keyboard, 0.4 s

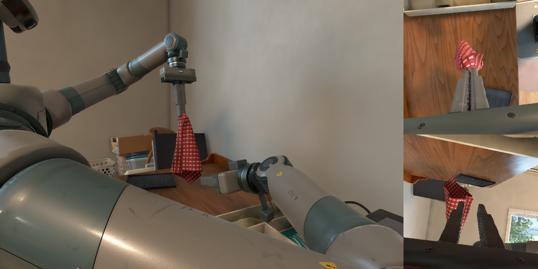R 28 254 645, -50 34 80, -85 0 -53, 26. L -75 81 869, 10 98 -18, -85 -1 -53, 2. Base. Camera 423, 0 18 98, 100 -2 0

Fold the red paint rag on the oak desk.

L> x2
